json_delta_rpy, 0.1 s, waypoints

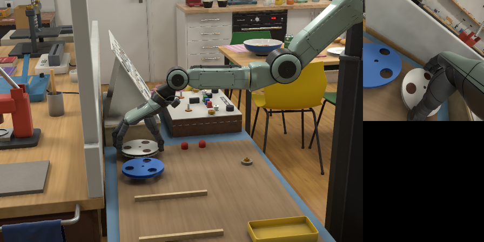R 496 -651 43, 8 -3 -100, 53 -85 7, 115, tips 20 -19 144, 28 114 150, 5 116 149, -17 112 145. Base. Camera 1725 138 656, -84 -43 -34, -45 89 -2

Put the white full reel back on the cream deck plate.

{"arm": {"position": {"x": -0.1, "y": -0.3, "z": 1.6}, "rotation": {"roll": 0.2, "pitch": 0.2, "yaw": -0.5}, "grip": 0.87, "thumb": {"thumb_x": -5.5, "thumb_y": 13.0, "thumb_z": 2.1}, "index": {"index_x": -1.1, "index_y": -17.9, "index_z": 1.2}, "middle": {"middle_x": 1.0, "middle_y": -11.6, "middle_z": 0.0}, "ring": {"ring_x": 0.5, "ring_y": -5.9, "ring_z": 0.2}}}
